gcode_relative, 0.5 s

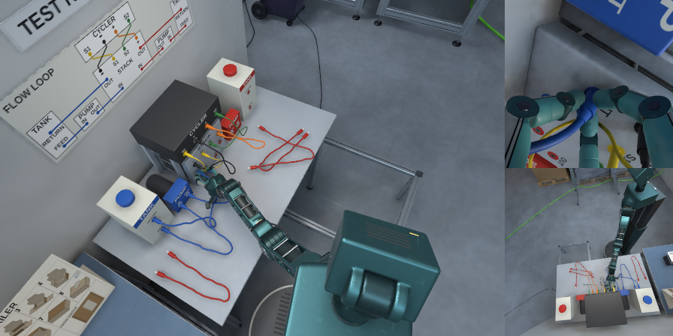R 478 569 906, 46 84 -27, 15 23 96, 10, tips 0 -13 151, 12 7 150, -12 7 151. Base. Camera -64 111 2055, 47 19 -86, 27 -96 -6

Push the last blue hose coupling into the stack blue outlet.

G91 G1 X0.5 Y3.1 Z0.2 A0.0 B0.0 C0.0 S0.0
M100 (thumb) 0.0 -26.5 14.5
M100 (index) 27.9 15.9 22.0
M100 (middle) -29.2 16.8 23.0
M100 (base) -0.2 0.0 -0.1
